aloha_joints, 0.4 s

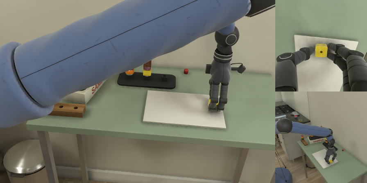R joints -17 116 -10 91 -62 24 -78, 561 -849 34, -2 1 -100, -100 6 2, 35, tips 0 -30 176, 15 27 178, -15 28 178. Torso joints 604. Base. Camera -336 -565 674, 83 0 -56, 1 -100 1
[-0.303, 2.020, -0.174, 1.582, -1.080, 0.423, -1.370, 0.23, 0.000, -0.030, 0.176, 0.015, 0.027, 0.178, -0.015, 0.028, 0.178, 0.604, 0.000, 0.000, 0.000]

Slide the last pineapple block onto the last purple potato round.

[-0.283, 2.031, -0.181, 1.585, -1.091, 0.435, -1.372, 0.19, 0.000, -0.026, 0.176, 0.015, 0.024, 0.178, -0.015, 0.025, 0.178, 0.604, 0.000, 0.000, 0.000]
